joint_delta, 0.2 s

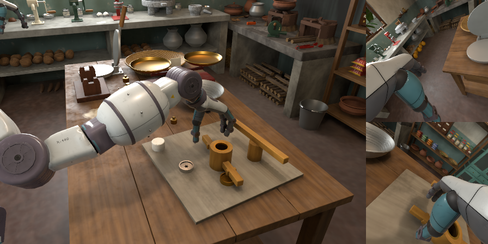R joints 12 53 43 85 45 -70 9, 489 -906 861, 0 0 -100, 78 -63 0, 93, tips 21 1 153, 30 115 154, 6 115 155. L joints 66 33 -10 113 35 -106 21, 741 309 1053, 0 0 -100, -100 0 0, 119, tips 21 14 152, 30 -130 154, 6 -130 154. Torso joints 441. Base. Camera -286 -1153 1397, 78 35 -52, 41 -91 0

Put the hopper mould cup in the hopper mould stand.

R498500505496500501498501t500500500i500500500m500500500 B500500500
